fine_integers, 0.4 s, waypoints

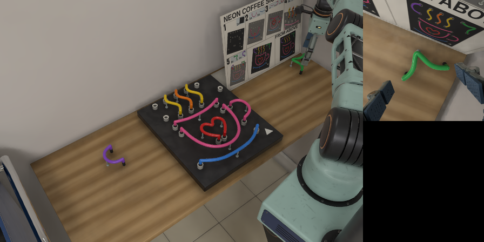R 424 -589 833, 5 3 -100, 49 -87 0, 111. Base. Camera -51 547 1695, 48 -46 -75, -69 -72 0
42384,-58854,83326,-30186,-7961,-863,11110,0,0,0

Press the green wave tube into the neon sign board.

42384,-58854,82526,-30142,-7986,-880,11107,10,-1,1
